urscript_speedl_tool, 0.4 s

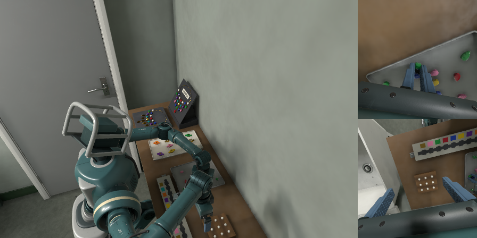R 43 888 504, 0 100 0, -31 0 95, 110. L 76 1104 800, 1 100 0, -95 1 30, 13. Base. Camera 1124, -3 63 78, 100 5 0

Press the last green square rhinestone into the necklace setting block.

speedl(in_tool([0.000, 0.000, 0.000, 0.00, 0.00, 0.00]), a=5) # right
rq_move(0) # right
speedl(in_tool([0.000, 0.000, -0.035, 0.00, 0.00, 0.00]), a=5) # left
rq_move(255) # left
set_base([0.000, 0.000, 0.000])
